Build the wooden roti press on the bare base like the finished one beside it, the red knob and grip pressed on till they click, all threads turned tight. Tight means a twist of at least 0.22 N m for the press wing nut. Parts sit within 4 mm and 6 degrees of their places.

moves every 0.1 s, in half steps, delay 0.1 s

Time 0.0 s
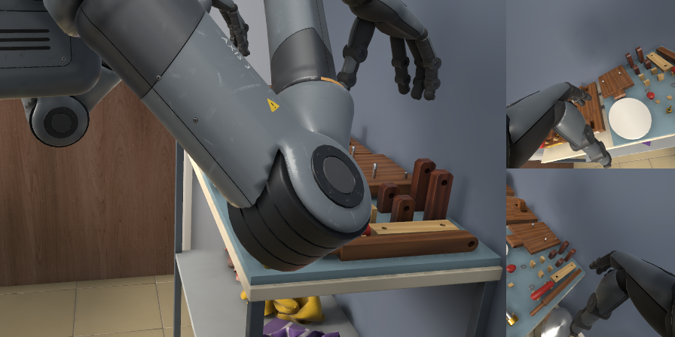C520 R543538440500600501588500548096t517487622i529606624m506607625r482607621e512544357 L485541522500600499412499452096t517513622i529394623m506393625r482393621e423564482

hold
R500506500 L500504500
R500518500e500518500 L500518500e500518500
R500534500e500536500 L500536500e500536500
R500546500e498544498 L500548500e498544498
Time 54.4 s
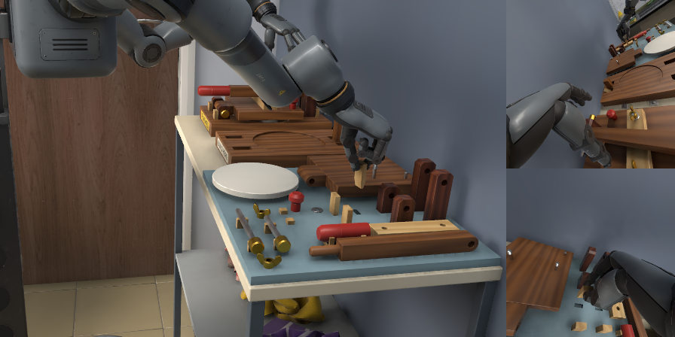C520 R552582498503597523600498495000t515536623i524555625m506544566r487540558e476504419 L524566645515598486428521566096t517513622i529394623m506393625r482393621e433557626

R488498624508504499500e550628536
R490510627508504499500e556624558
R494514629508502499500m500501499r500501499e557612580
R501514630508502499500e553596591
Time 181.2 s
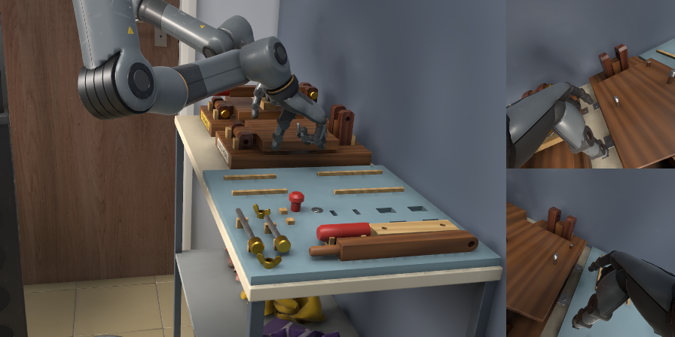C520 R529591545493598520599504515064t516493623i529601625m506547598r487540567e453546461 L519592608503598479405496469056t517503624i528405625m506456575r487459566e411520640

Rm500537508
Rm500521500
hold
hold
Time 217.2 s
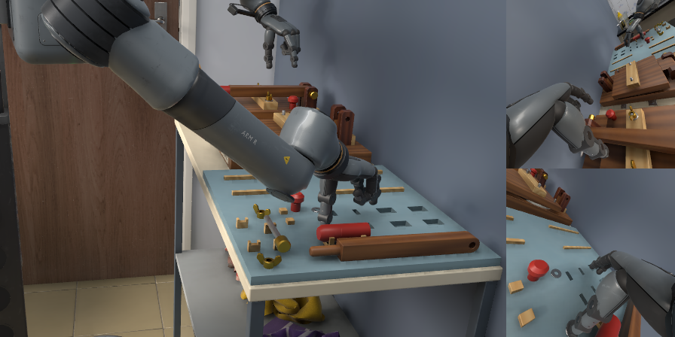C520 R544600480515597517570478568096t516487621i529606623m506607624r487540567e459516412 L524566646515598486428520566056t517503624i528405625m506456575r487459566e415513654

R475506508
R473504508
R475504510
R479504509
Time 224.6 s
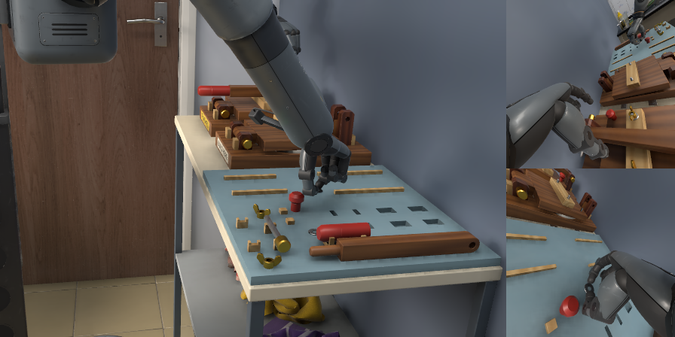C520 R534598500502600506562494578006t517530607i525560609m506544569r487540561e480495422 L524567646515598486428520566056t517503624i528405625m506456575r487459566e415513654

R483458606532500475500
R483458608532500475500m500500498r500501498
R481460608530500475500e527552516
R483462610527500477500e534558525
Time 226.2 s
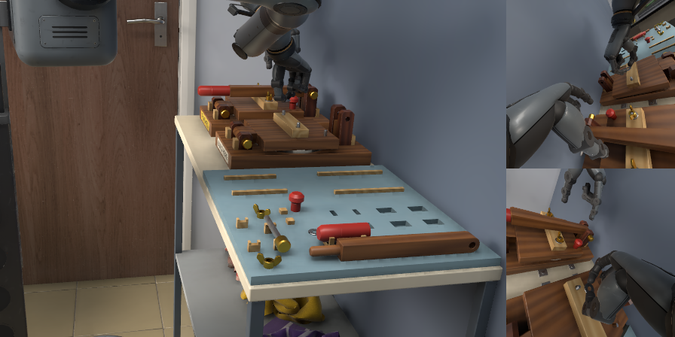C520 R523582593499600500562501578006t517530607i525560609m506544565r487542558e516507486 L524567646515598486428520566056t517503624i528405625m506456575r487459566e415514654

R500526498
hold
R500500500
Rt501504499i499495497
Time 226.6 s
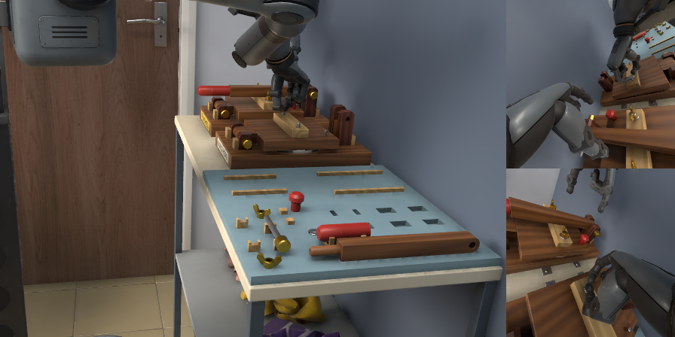C520 R522587595497600499563502578006t517530607i525560609m506544565r487542558e516510489 L524566645515598486428520566056t517503624i528405625m506456575r487459566e415514654

hold
hold
hold
R500500502
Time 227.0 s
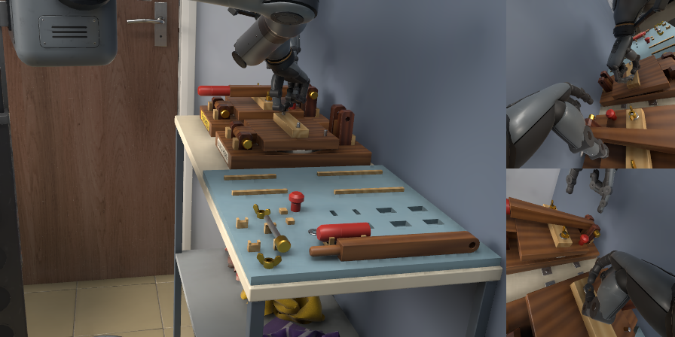C520 R522587595497600499563502578006t517529608i525560609m506544565r487542558e516510489 L524567646515598486428520566056t517503624i528405625m506456575r487459566e415514654

R499498504502500500500
R499500504
R500504502
R500508500
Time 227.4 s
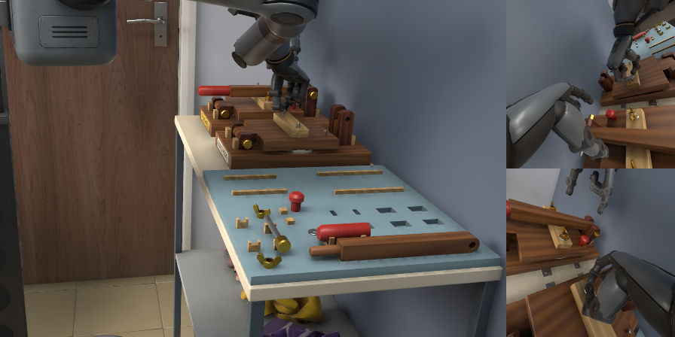C520 R522587595498600500563502578006t517529608i525559609m506544565r487542558e516511489 L524567646515598486428520566056t517503624i528405625m506456575r487459566e415514654

R500510500
R500512500
R500510500500500498500
R500508500
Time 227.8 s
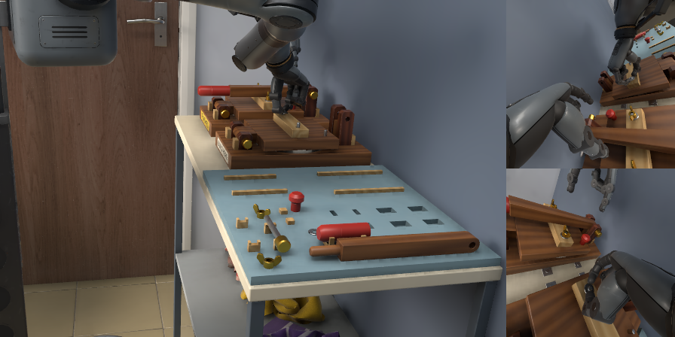C520 R522589595497600500563502578006t517529608i525559609m506544565r487542558e515512489 L524567646515598486428520566056t517503624i528405625m506456575r487459566e415514654

hold
R500500500
hold
R500500500
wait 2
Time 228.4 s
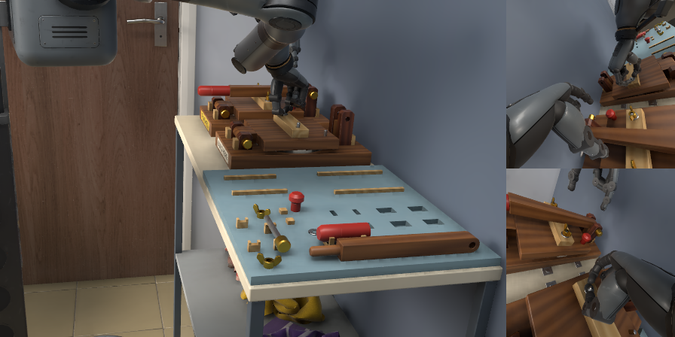C520 R522590596498600500563501578006t517529608i525559609m506544565r487542558e515513490 L524567646515598486428520566056t517503624i528405625m506456575r487459566e415514654

hold
R500498498t502503499i500497498
Rt501501499i500499499
R500498500t500499500i500501500
Rt499499500
Rt499498500i500502500
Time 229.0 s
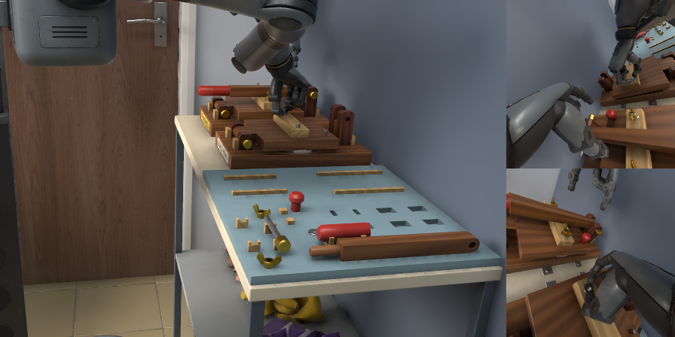C520 R522590595498600500563501578006t517529608i525560609m506544565r487542558e515513489 L524567646515598486428520566056t517503624i528405625m506456575r487459566e415514654

Rt500494500i501508500m500500504r500499503
Ri501508500m500500506r500499505
Rt501497500m500500506r500499505
Ri500503500m500500505r500499505
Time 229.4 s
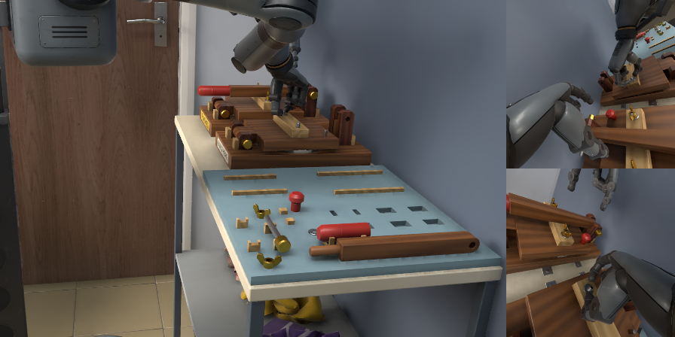C520 R522590595498600500563501578015t517524608i526566609m506544569r487541560e515513490 L524567646515598486428520566056t517503624i528405625m506456575r487459566e415514654

R500496500m500500504r500499504
R500480500r500500503
R499460496t500499500i500501500r500500502
R501446480500498500500
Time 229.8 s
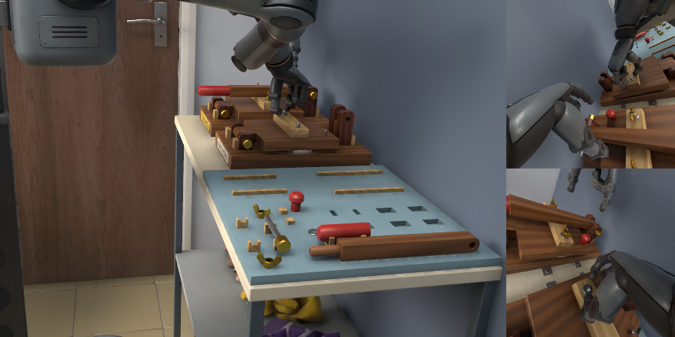C520 R522588595498600500563501578016t518523608i526569609m506544574r487540566e515512489 L524567646515598486428520566056t517503624i528405625m506456575r487459566e415514654

R503446455
R508470422500496500500e500468423
R509500393e490480398
R509518379500496502500e480488388
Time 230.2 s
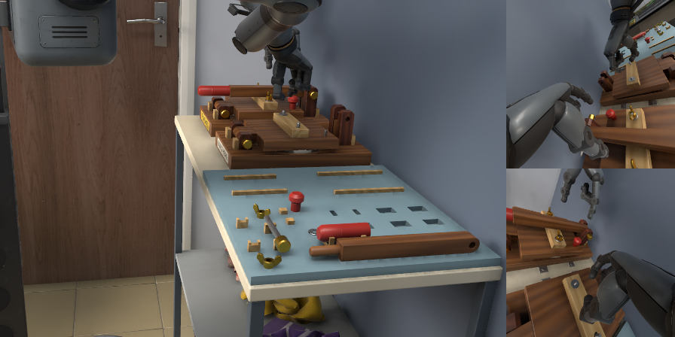C520 R523578586499600500561501579018t517522608i526570609m506544574r487540567e516505479 L524567646515598486428520566056t517503624i528405625m506456575r487459566e415514654

R508522377500494502500e470486387
R509526379500494500500e461488395
R509526379498496500500e453484400
R509524381498496500500e447480409
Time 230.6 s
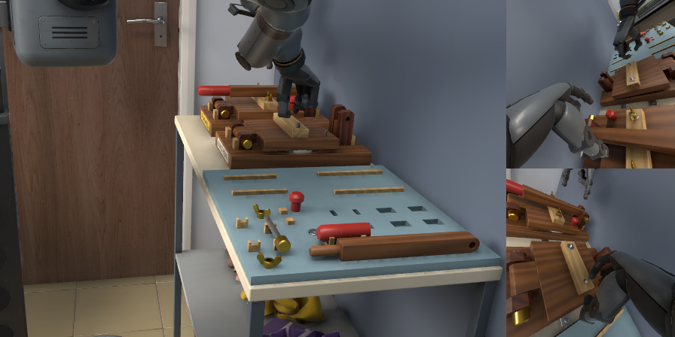C520 R525583560499600501559500581018t517522608i526570609m506544574r487540567e509502454 L524567645515598486428520566056t517503624i528405625m506456575r487459566e415514654

R509526381500494502500e439478413
R509524379500494502500e435470421
R509524379498496500500e437466435
R507524381500496500500
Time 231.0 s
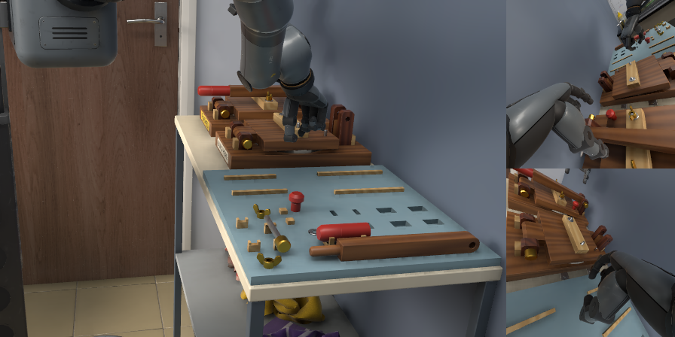C520 R527588534498600501555500583018t517522608i526570609m506544574r487540567e496497435 L524566646515598486428520566056t517503624i528405625m506456575r487459566e415514654

R509524379500496502500
R509524379498496502500
R508522385500494500500
R505518408
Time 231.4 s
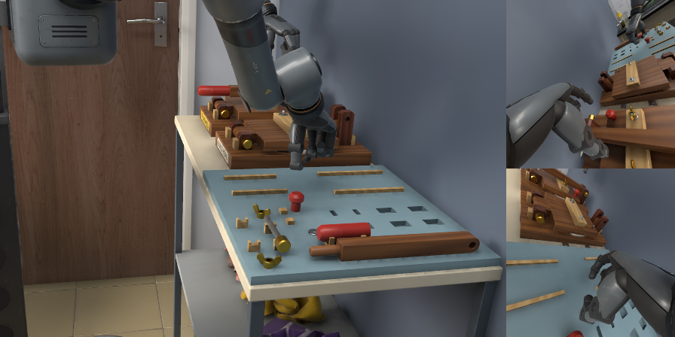C520 R528593508498600501553501585018t517522608i526570609m506544574r487540567e482490425 L524567646515598486428520566056t517503624i528405625m506456575r487459566e415513654

R507514428498498500500
R505512441498498500500
R505512442
R505512442498496500500
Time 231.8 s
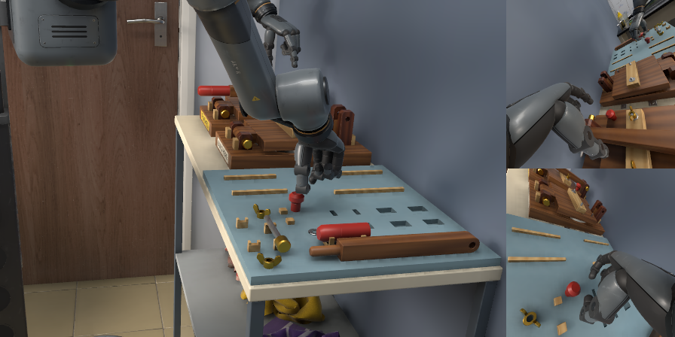C520 R530596491498600501551500586018t517522608i526570609m506544574r487540567e475486422 L524566646515598486428520566056t517503624i528405625m506456575r487459566e415513654

R501512443
R501510445500496502500
R502508447
R503506455
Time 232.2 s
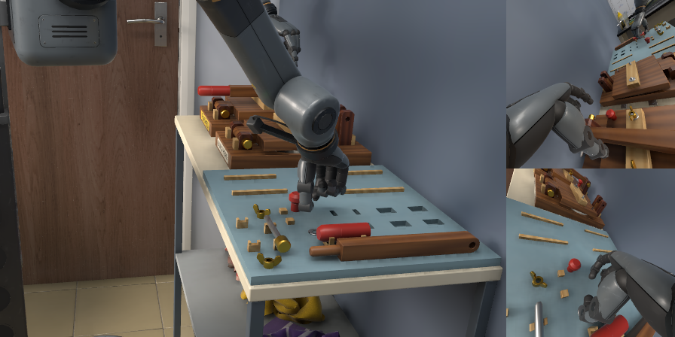C520 R531599478498600501549500587018t517522608i526570609m506544574r487540567e473485421 L524566646515598486428520566056t517503624i528405625m506456575r487459566e415513654

R501506467500498500500
hold
hold
R500500500
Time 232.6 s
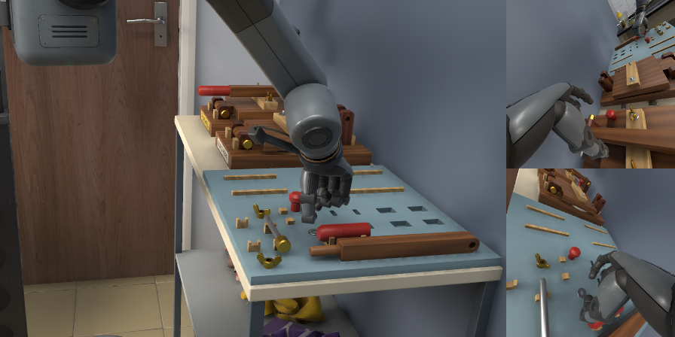C520 R531600471498600501548500588018t517522608i526570609m506544574r487540567e472484421 L524566646515598486428520566056t517503624i528405625m506456575r487459566e415513654

hold
hold
hold
R502514500498508500500
R504528497498514500500
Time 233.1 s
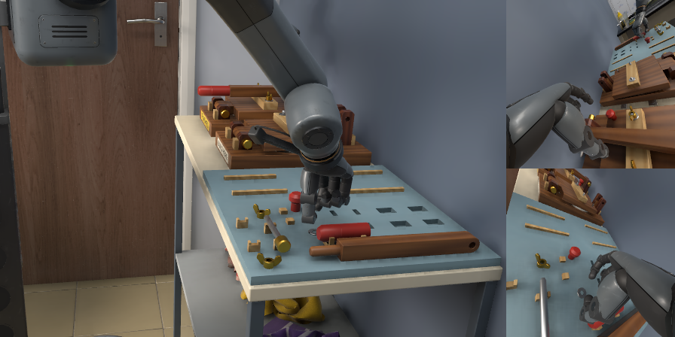C520 R531600471498600501549500587018t517522608i526570609m506544574r487540567e472484421 L524566646515598486428520566056t517503624i528405625m506456575r487459566e415513654

R502534500
R502532500500504500500t500503500i500498500
R502526498t500505500i500495500
R500516498
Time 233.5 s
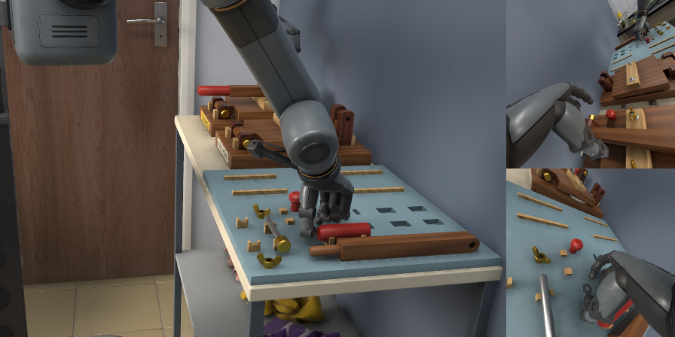C520 R532607471497600500554501584016t517524608i526569609m506544574r487540567e476487422 L524567646515598486428520566056t517503624i528405625m506456575r487459566e415513654

R500506500i500495500
R498506500t500502500i500496500
Rt500502500i500496500
Rt500502500i500496500
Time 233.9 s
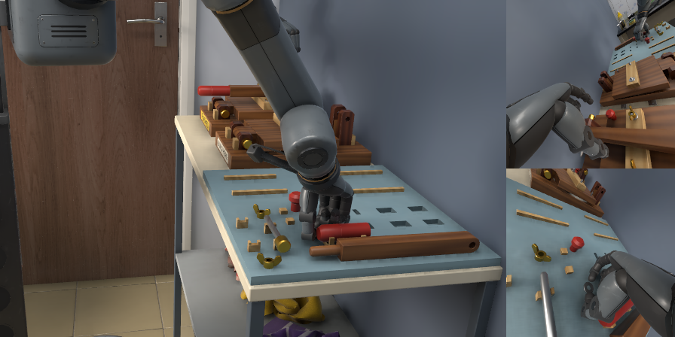C520 R532608471498600500554501584010t517527607i525563608m506544574r487540567e478487423 L524566646515598486428520566056t517503624i528405625m506456575r487459566e415513654

Rt500503501i500496501
Rt500503501i500496501
Rt500504501i500496501
Rt500501500i500499500
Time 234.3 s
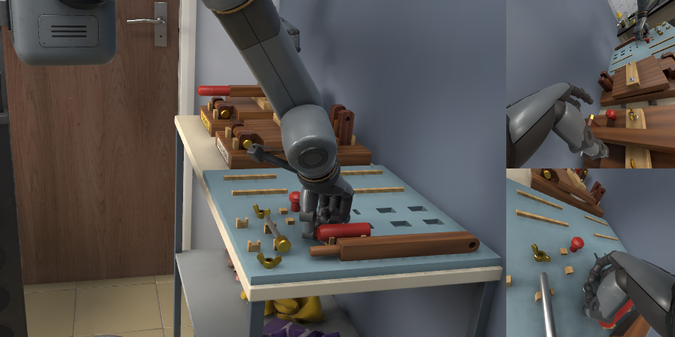C520 R532608471498600500554501584006t517529608i525560609m506544574r487540567e478487423 L524566646515598486428520566056t517503624i528405625m506456575r487459566e415513654

Rt500503499i500497498m500500498r500500498
Rm500500497r500500497
R498504498t500504499i499496498
R500488502m500500497r500500497
R502474510
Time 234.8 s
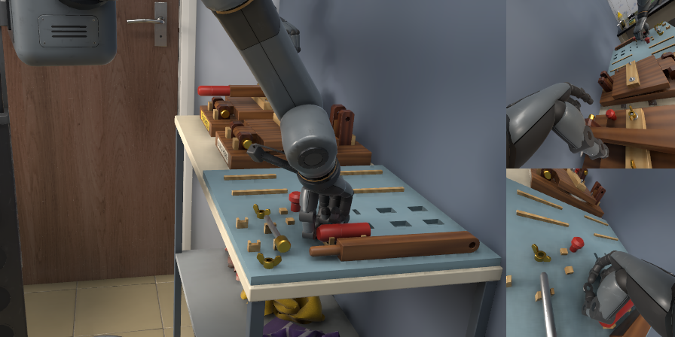C520 R532608471498600500554501584006t517529607i525560609m506544572r487540564e478487423 L524567646515598486428520566056t517503624i528405625m506456575r487459566e415513654

R506472523m500500497r500500497
R506482538
R509488545m500500497r500500497
R510488549
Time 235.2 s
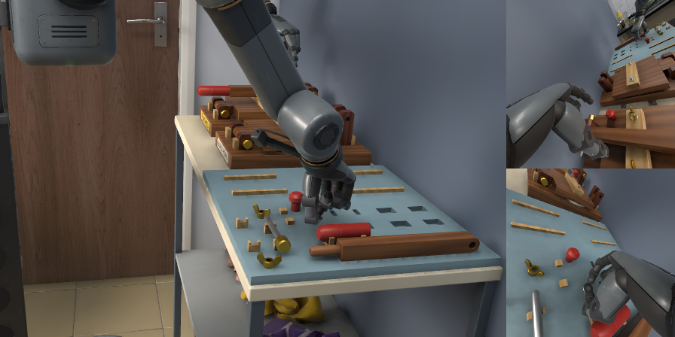C520 R533603477497600500554501584006t517529608i525559609m506544569r487540561e476486422 L524566646515598486428520566056t517503624i528405625m506456575r487459566e415513654

R509486555m500500497r500501498
R508484562
R508484563
R512482573
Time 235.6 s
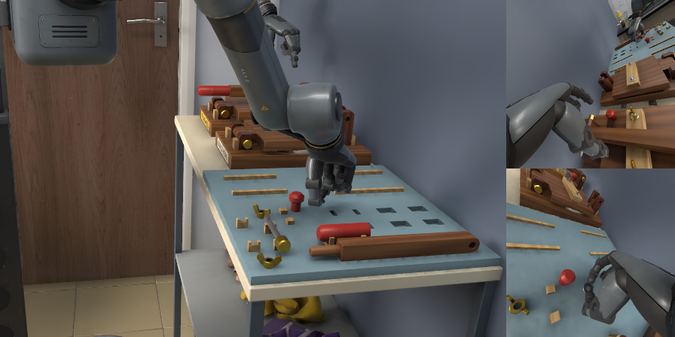C520 R535600490497600500553502584006t517529608i525559609m506544565r487541559e479489423 L524566646515598486428520566056t517503624i528405625m506456575r487459566e415513654

R517478594
R518474611
R515470619
R507468620e553522542
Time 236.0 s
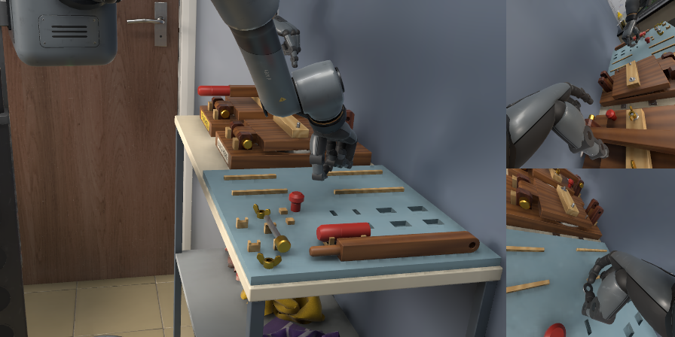C520 R538595510497600500554501584006t517529608i525559609m506544565r487541558e487494427 L524567646515598486428520566056t517503624i528405625m506456575r487459566e415513654

R497468618e555518552
R491468617e551524553
R482468616e550522559
R476470615
